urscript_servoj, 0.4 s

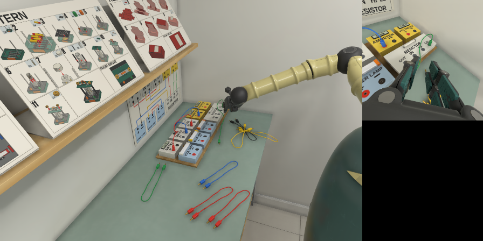R joints 113 50 53 104 48 69 100, 883 -386 951, 63 -40 -66, -53 -84 0, 26. Torso joints 603. Base. Camera 14 616 1647, 69 -52 -51, -63 -77 -6
servoj([1.9787, 0.8729, 0.9265, 1.8209, 0.8408, 1.1987, 1.7472])
rq_move(195)
set_torso([0.603])
set_base([0.000, 0.000, 0.0000])

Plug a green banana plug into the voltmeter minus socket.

servoj([1.9538, 0.7849, 1.0277, 1.6968, 1.3618, 1.3040, 1.6800])
set_base([0.000, 0.000, 0.0004])
